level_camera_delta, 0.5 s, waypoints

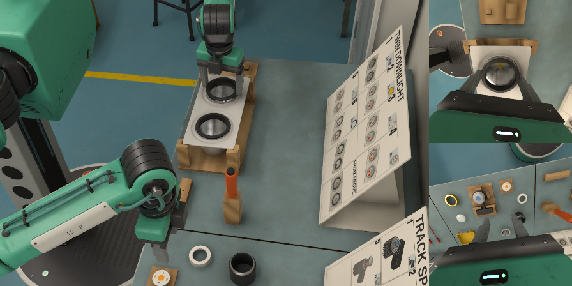R -138 835 522, 0 100 1, 19 -1 98, 50. L -40 961 1071, 0 100 1, 93 0 -36, 84. Base. Camera 1868, -5 74 67, 100 6 0

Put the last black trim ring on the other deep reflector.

R500500500 L500504500500500500494 B500500500
